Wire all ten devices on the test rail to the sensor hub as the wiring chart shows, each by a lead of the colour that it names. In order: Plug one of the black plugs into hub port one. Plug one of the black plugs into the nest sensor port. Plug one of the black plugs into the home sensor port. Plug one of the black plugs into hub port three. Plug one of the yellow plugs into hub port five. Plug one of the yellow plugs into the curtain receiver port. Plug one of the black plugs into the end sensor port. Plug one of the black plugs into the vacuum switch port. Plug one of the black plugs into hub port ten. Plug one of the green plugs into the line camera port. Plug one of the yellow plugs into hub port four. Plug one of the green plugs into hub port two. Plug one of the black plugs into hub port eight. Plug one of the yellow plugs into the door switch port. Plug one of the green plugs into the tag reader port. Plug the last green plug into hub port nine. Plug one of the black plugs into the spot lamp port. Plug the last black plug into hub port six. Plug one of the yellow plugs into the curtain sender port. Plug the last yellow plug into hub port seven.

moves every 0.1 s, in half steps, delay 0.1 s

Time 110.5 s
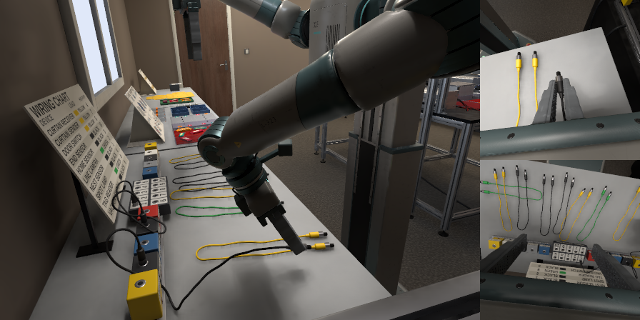C521 R466505479500600500526500403128e471435564 L520591374544590505515498401014e554491331

L393448589493498542500
L392454591493496542500
L392458591493496542500
L389462591493498542500
L388466593493498542500e426482544
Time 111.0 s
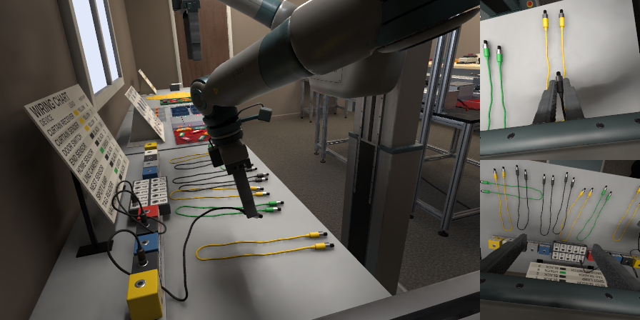C521 R466505479500600500526500403128e471435564 L497582391516599499518496402014e543486336

L385470593493498542500e421482550
L385474593493498542500
L386478592493498542500
L386480592494498544500
L386484592494498544500
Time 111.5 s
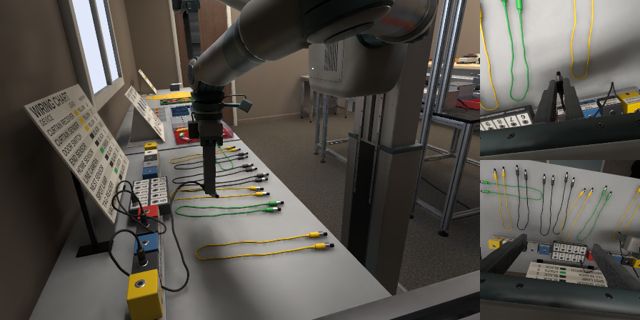C521 R466505479500600500526500403128e471435564 L472577409487599493521496402014e526484347

Re498504496 L383486592493498545500e421512576
L382492591491498544500
L382494591491498544500
L383500589491498544500
L383506586491498544500e432544594
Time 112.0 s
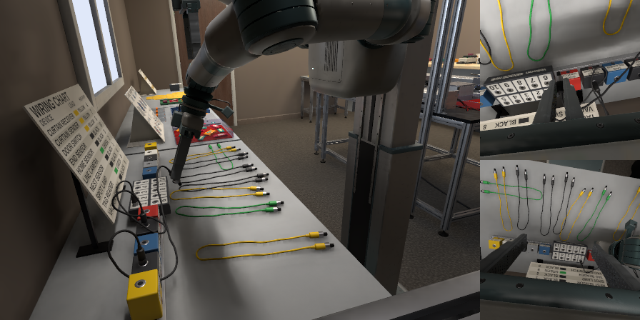C521 R466505479500600500526500403128e471435564 L447576428459590487523497403014e510488364

L381514582491498544500e437548598
L382522578491498544500e444554598
L389534568491500544500
L403544557491500544500
L427548539492500537500
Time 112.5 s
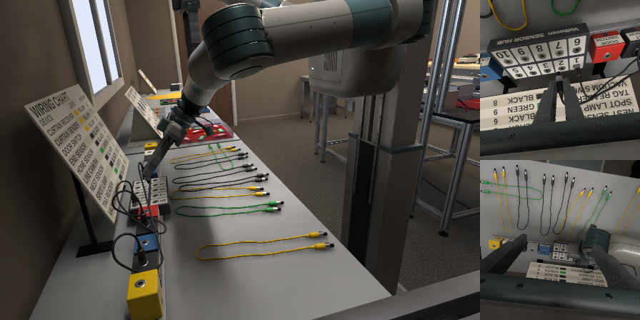C521 R466505479500600500526500403128e471435564 L423581443435573481526498403014e499499383

L453544519494500528500
L476530504
L491516498498500509500
L500504497
hold
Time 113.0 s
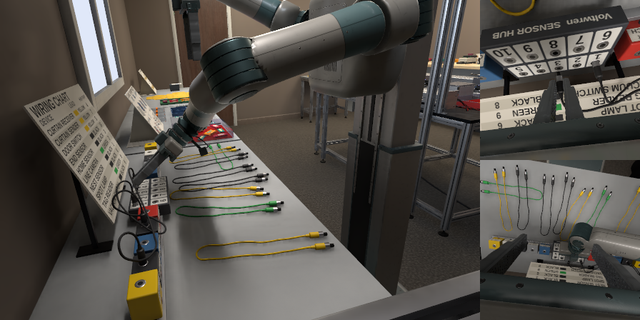C521 R466505479500600500526500403128e471435564 L417587445426564479526499403014e498508389

hold
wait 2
L502498497
L502498494
hold
hold
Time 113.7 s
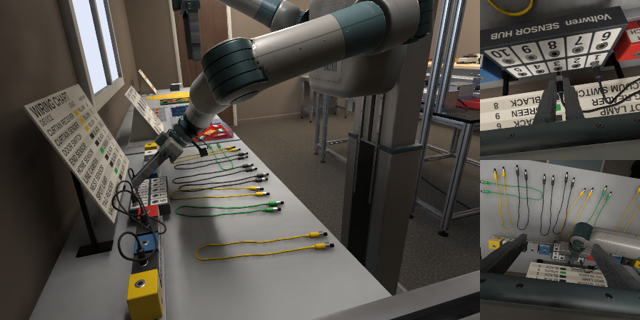C521 R466505479500600500526500403128e471435564 L417587445426564479526499403014e498508388

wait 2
L502502501502500501500e498502506
L502506501e498504506
L502510501e498510509
L502514501e501512506
L502518501e502514504
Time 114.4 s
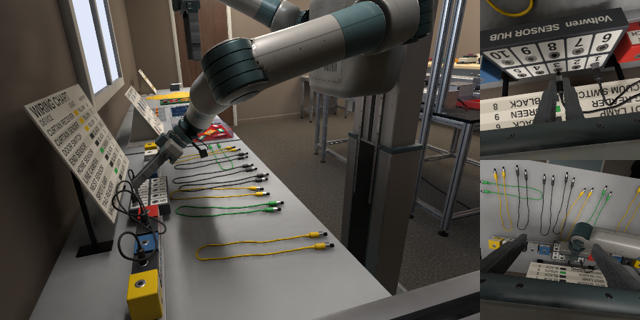C521 R466505479500600500526500403128e471435564 L417589445426564479526499404014e498509389

L503522500e501520508
L503526500e502520507
L503530500e502522507
Le501514506
L500522500501500498500
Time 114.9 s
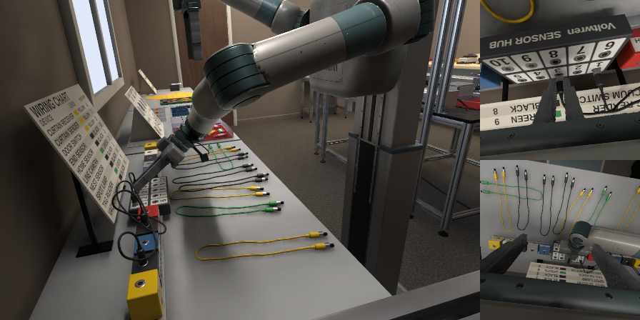C521 R466505479500600500526500403128e471435564 L417592445425562479526499404014e498511390

L503506500
L503496500
L503494500
hold
hold
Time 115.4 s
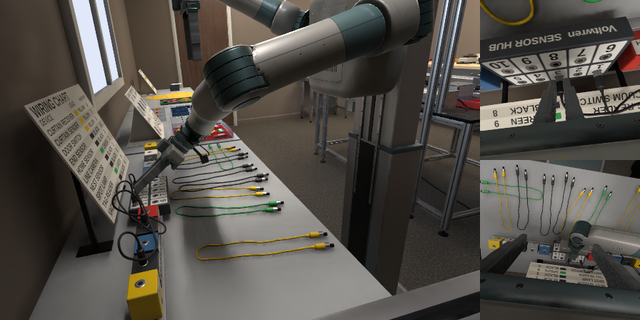C521 R465505479500600500526500403128e471435564 L417592445425563479526499404014e498511389

L502494501
hold
hold
R506496532 L502494501500500500510
R508494565 L504490501500500500508
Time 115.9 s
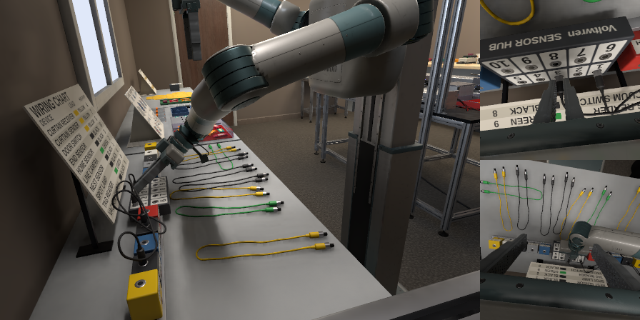C521 R466505479500600500526500403128e471435565 L417592445426563479526499404014e498511389

R510490601e519512596 L519474505502500491500
R511490623e529516616 L540458511505502481500
R510490634e537520625 L560440514506504469500
R512490638e545528625 L580434514506506459540
R512490635e550532625 L596438513505506451540
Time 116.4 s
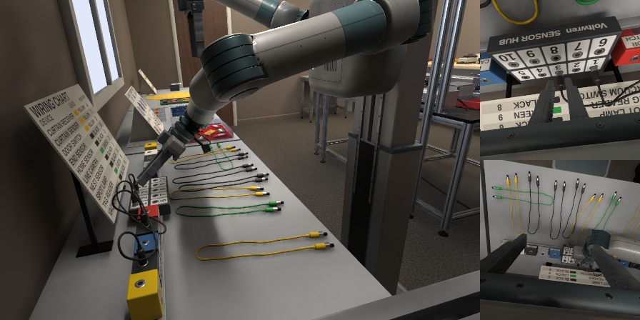C521 R467503501500600499526500403128e477438588 L423585447433572482525499403023e498501385

R513490637e554538620 L607450512505506448528
R513492637e559542616 L614466512505508448500
R512492638e564546613 L620478512505508448500
R512494638e568550605 L624490510505508448500
R512494635e571554601 L625496508505508448500
